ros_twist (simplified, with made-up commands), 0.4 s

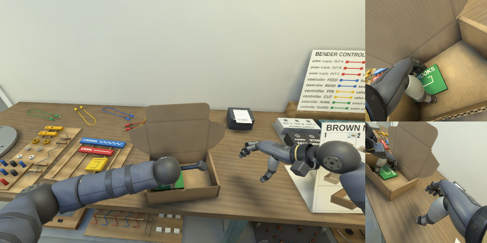R 480 -237 1007, 9 28 -96, 87 45 21, 80, tips 15 -1 124, 21 94 126, 4 94 125, -12 94 121, -28 94 107. L 509 39 897, 0 0 -100, -99 -16 0, 84, tips 14 3 125, 21 -97 126, 4 -97 125, -13 -98 122, -28 -93 108. Base. Camera 136 -1 1457, 79 -1 -61, -1 -100 0

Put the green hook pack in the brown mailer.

right_twist: {linear: {x: 0.000, y: 0.000, z: 0.000}, angular: {x: 0.00, y: 0.00, z: 0.00}}
right_gripper: {position: 0.080}
right_thumb: {thumb_x: 0.000, thumb_y: 0.000, thumb_z: 0.000}
right_index: {index_x: 0.000, index_y: 0.000, index_z: 0.000}
right_middle: {middle_x: 0.000, middle_y: 0.000, middle_z: 0.000}
right_ring: {ring_x: 0.000, ring_y: 0.000, ring_z: 0.000}
right_little: {little_x: 0.000, little_y: 0.000, little_z: 0.000}
left_twist: {linear: {x: -0.001, y: 0.000, z: 0.029}, angular: {x: 0.00, y: -0.01, z: 0.00}}
left_gripper: {position: 0.086}
left_thumb: {thumb_x: 0.000, thumb_y: 0.000, thumb_z: 0.000}
left_index: {index_x: 0.000, index_y: 0.000, index_z: 0.000}
left_middle: {middle_x: 0.000, middle_y: -0.004, middle_z: 0.000}
left_ring: {ring_x: 0.000, ring_y: 0.000, ring_z: 0.000}
left_little: {little_x: 0.000, little_y: 0.000, little_z: 0.000}
cmd_vel: {linear: {x: 0.000, y: 0.000}, angular: {z: 0.000}}
